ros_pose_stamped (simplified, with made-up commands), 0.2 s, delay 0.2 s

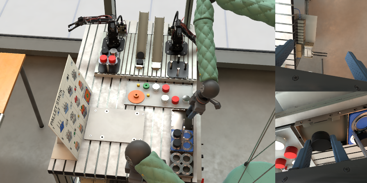R 539 -43 43, 32 3 -95, -11 99 0, 39. L 697 482 277, 0 0 -100, 0 100 0, 110. Base. Camera 566 1105 1601, 13 -61 -78, -98 -20 0
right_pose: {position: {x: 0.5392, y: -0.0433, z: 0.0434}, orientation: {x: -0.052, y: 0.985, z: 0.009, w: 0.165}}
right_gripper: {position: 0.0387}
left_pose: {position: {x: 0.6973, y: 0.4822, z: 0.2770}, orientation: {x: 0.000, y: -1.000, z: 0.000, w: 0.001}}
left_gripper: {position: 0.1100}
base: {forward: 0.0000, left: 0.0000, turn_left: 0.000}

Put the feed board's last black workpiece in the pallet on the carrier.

right_pose: {position: {x: 0.5179, y: 0.0558, z: 0.0413}, orientation: {x: -0.053, y: 0.985, z: 0.009, w: 0.164}}
right_gripper: {position: 0.0292}
left_pose: {position: {x: 0.6979, y: 0.4829, z: 0.2761}, orientation: {x: 0.000, y: -1.000, z: 0.000, w: 0.001}}
